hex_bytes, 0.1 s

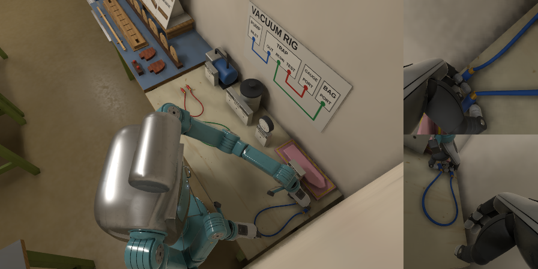R 107 1076 160, 7 100 -1, 99 -7 -7, 34, tips 15 23 124, 21 71 125, 4 71 125. L 361 1179 309, 13 98 14, -74 0 67, 14, tips 17 -26 107, 17 -68 108, 6 -44 74. Base. Camera 1179, -5 87 49, 100 6 0

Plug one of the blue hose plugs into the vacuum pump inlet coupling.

800800800800800800A66800800800800800800800800800800800800800800800D99800800800800800800800800800800800800
